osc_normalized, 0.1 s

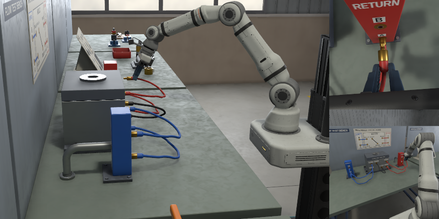R 676 -299 140, 43 1 -90, 4 -100 0, 15. Camera 784 1684 630, -12 -94 -31, -99 12 1

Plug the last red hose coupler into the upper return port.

[0.047, 0.003, 0.002, 0.000, 0.000, 0.000, 0.99]
